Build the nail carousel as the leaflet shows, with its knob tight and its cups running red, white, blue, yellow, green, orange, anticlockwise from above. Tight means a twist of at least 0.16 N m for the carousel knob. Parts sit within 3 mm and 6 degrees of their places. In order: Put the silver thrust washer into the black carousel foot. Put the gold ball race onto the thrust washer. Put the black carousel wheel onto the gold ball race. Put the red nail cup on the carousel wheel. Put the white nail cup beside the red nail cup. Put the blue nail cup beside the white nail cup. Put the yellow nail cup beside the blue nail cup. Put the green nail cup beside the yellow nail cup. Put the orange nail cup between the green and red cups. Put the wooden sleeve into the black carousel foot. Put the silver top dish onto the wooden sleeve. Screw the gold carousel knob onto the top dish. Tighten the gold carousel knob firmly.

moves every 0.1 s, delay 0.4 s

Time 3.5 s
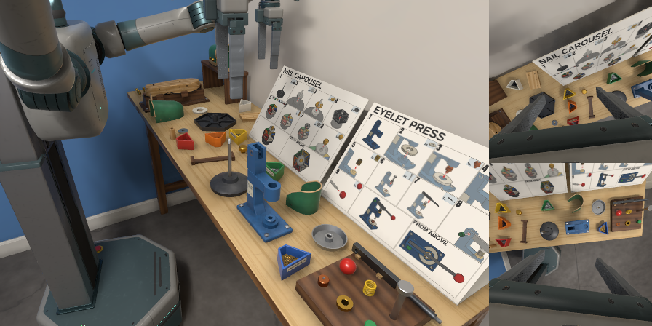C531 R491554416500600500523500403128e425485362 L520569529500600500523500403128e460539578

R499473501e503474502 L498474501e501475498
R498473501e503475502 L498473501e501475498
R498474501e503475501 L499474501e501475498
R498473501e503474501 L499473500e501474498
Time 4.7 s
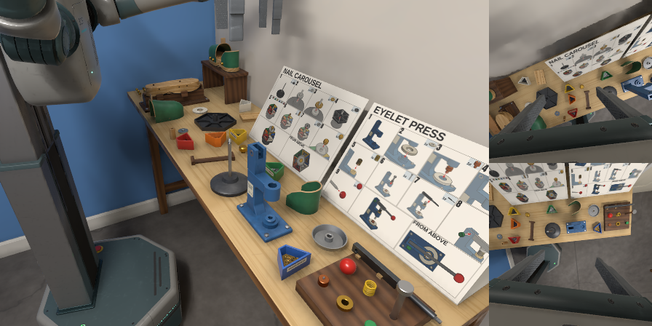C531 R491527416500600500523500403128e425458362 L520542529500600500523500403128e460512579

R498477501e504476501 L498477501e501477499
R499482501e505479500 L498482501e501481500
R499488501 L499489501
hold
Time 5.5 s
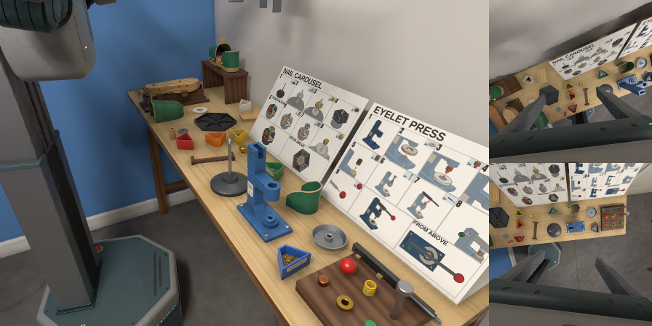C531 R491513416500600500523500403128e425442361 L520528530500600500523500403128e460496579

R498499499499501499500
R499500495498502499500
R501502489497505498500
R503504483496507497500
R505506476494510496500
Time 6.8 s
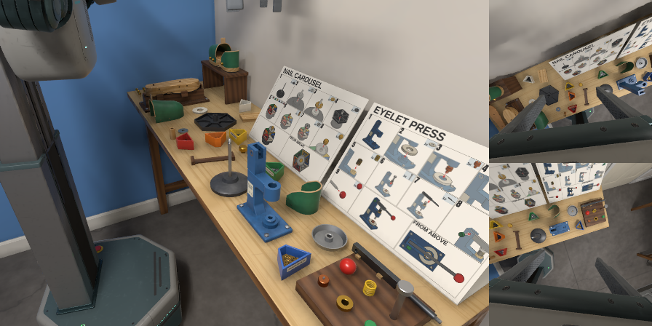C531 R495517402506599487503487401128e421441360 L520528529500600500523500403128e460496579

R507508465490515494500
R505506470491513495500
R504505476493510496500
R502503483495507497500
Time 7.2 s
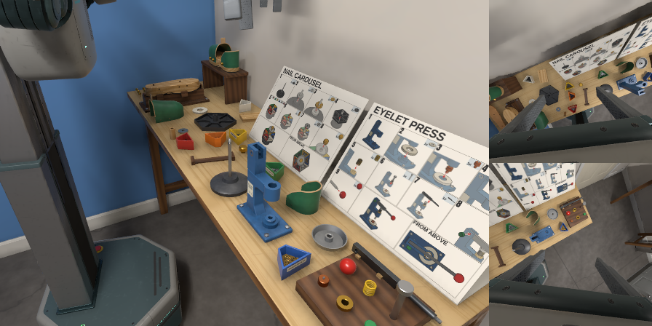C531 R498522386510595472480474406128e421443358 L520528529500600500523500403128e460496579

R501502489496505498500
R499500494
R499499498499501499500
hold
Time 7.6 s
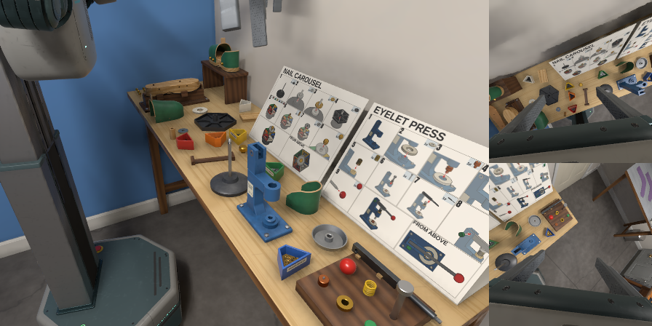C531 R500524377510592462466467412128e422442359 L520528529500600500523500403128e460496579

hold
R498499501
hold
L498499501
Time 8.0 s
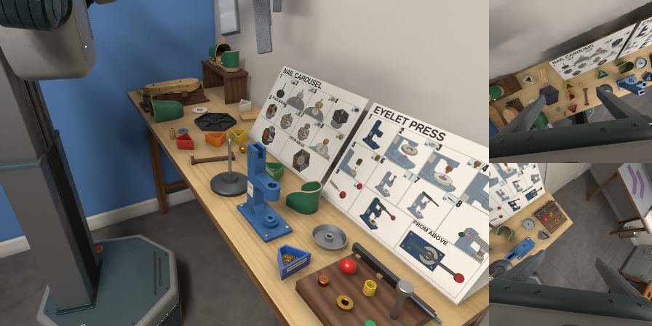C531 R501525374509591459461465415128e422442360 L520528529500600500523500403128e460496579

hold
R497498502
R496497502
hold
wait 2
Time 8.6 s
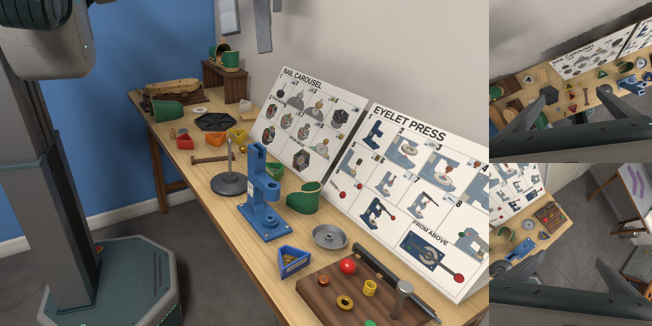C531 R501525374510591459461465414128e422442359 L520528529500600500523500403128e460496579

hold
L495500503
L491501506500500500496e496497509
L484503512e492495520
L478504518500500500494e486492530
L469507526e479489542
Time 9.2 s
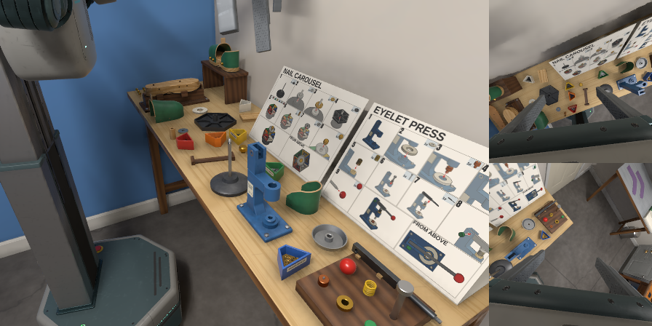C531 R500525374510591459461466414128e422442359 L520528529500600500523500403128e460496579

R498499501 L462510531499500500495e471483550
L456512536e463477554
L453514538499500500494e459475553
L451514539
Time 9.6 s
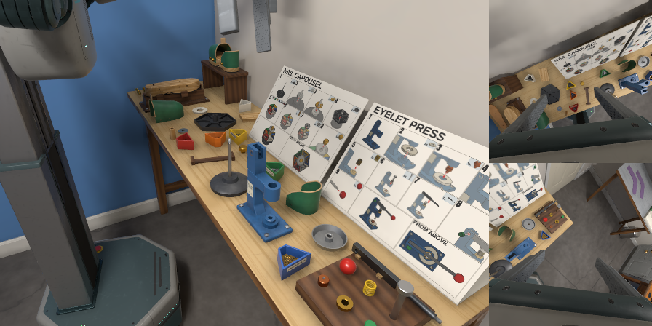C531 R500525374510591459461466414128e422442359 L516529532501600500523500403118e458494585

L451513539499500501494e462497548
L451514539
L452514538500500501495
L451515538
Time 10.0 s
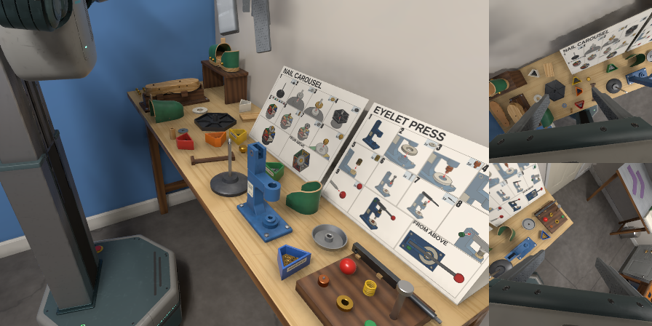C531 R500525374510591459461466414128e422442359 L503533544502600500523500403107e446487604

L451514538500500501494
L452514538
L452513538500500501494
L452513538
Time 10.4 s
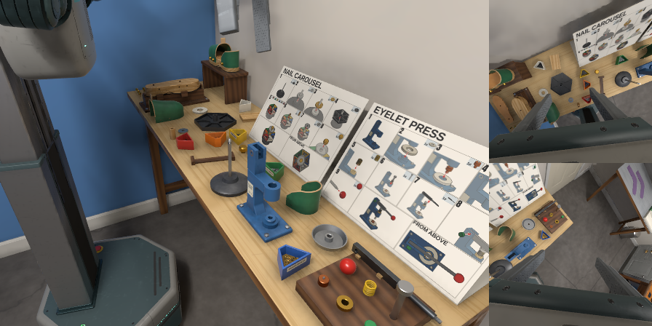C531 R500525374510591459461466414128e422442359 L485539558502600500523499403096e429489624

L452513538500500501495e449513530
L453514538
L455513536500500501497
L461510531
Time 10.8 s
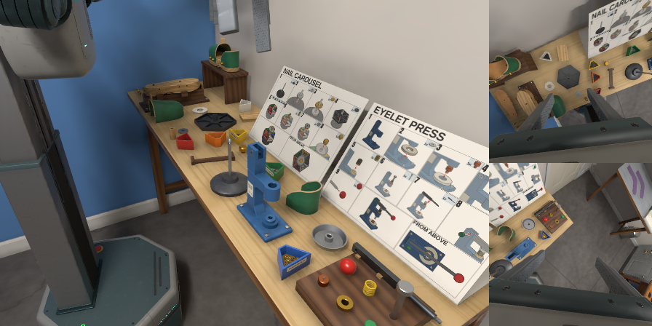C531 R500525374510591459461466414128e422442359 L471543570501600500523499403084e418493634

L468508525
L477506518
L485504511
L491502505
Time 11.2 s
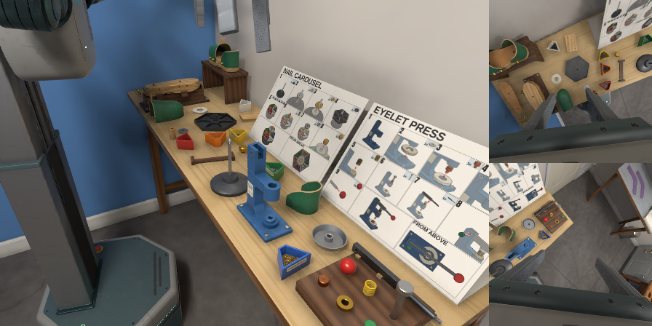C531 R500525374510591459461466414128e422442359 L454549584501600499523499403076e395499646

L496500502500500500503
hold
hold
L498499500500500500496
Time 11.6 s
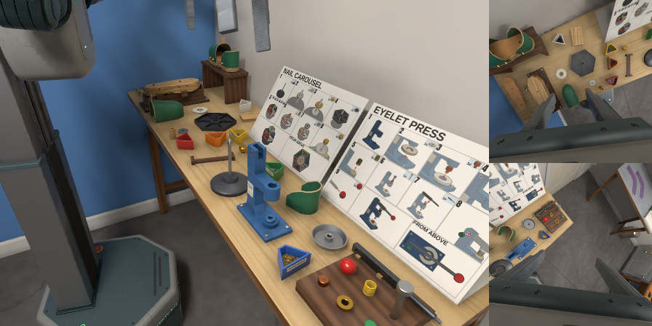C531 R500525374510591459461465414128e422442359 L447551590501600499522499403076e388501649

hold
hold
hold
hold
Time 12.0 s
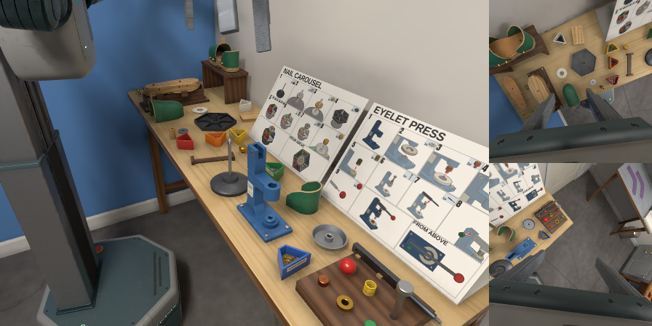C531 R500525374510591459461465414128e422442359 L446551591501600499522499403079e387501649

hold
hold
L498499499
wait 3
B500499500
B500491500
B500476500
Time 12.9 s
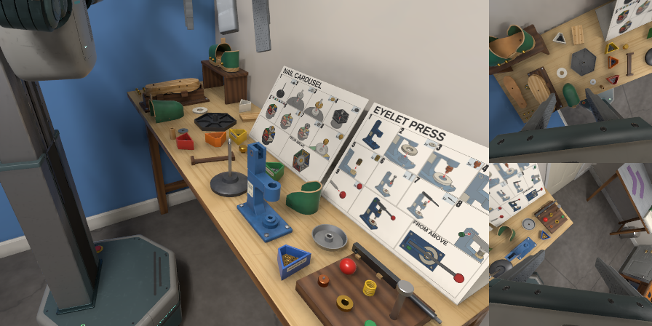C531 R500525374510591459461465414128e422442359 L446551591501600499522499403075e387501649

B500461500
B500452500
B500450500
B500456500
B500470500
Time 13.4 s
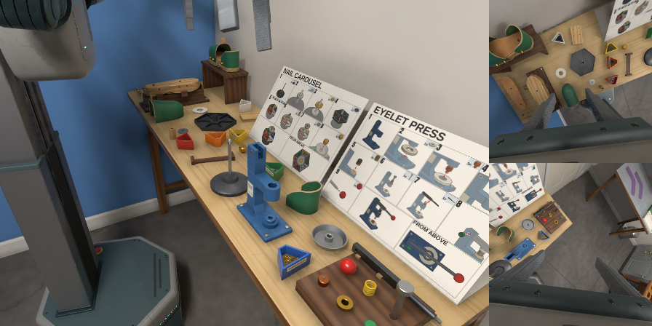C531 R501524372510590458461465415128e423442355 L446551589501600499522498403075e388501645

B500488500
hold
hold
hold
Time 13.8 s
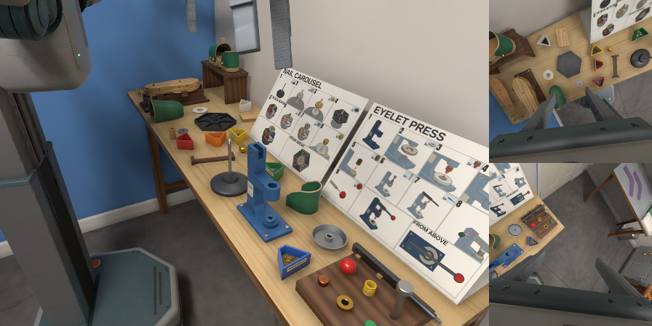C531 R506526348510591460461466414128e428443335 L452550564501600500522500403075e393501625

L501497493501500500500
hold
hold
hold
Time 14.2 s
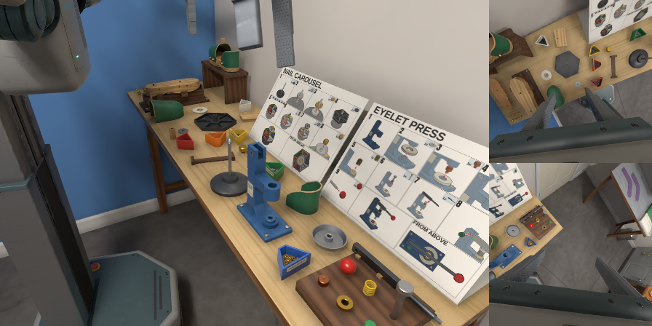C531 R506524349510590458461465415128e428442333 L452551565501600499523499403075e392502623

hold
hold
hold
hold
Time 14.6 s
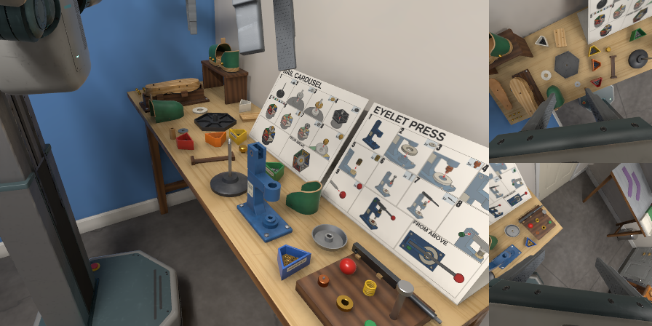C531 R507525346510591459461466414128e428442332 L453550563501600500523500403075e394501622

hold
L498503498
L497508498500500500503
L494517497
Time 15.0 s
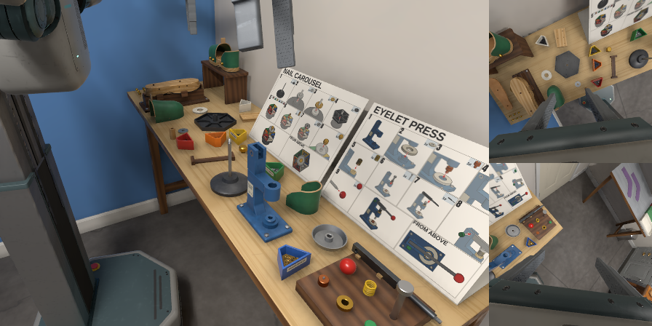C531 R506524348510591459461465415128e428442332 L452551564501600500523500403075e393501622

L492525495500500500496
L490536493
L488545491
L487552489
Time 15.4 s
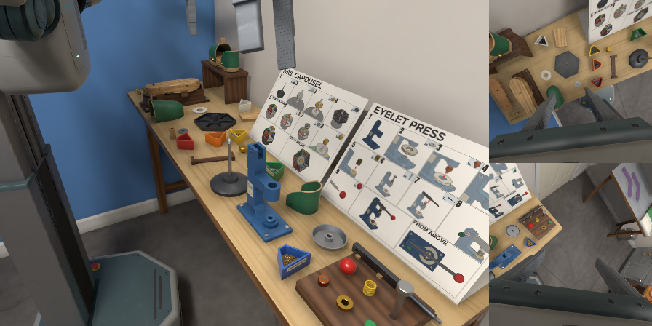C531 R507525347510591459461465414128e428442332 L452552563501600500523500403075e393502622

L486555488500500500496
L486556487e501521501
L485557487500500499497
L486557486
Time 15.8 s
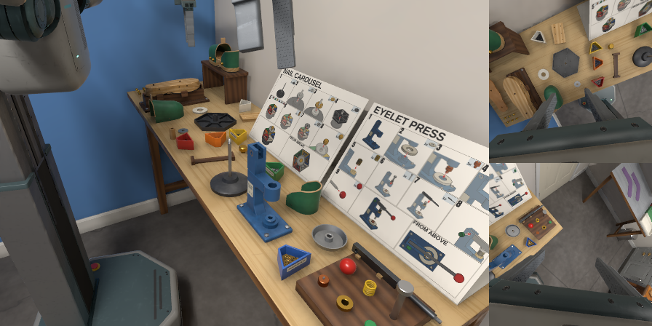C531 R507525347510591459461465414128e428442332 L450563561500600500523500403071e393506623

L486557486
L486557487
L486557487499500500496
L487558488e507527496
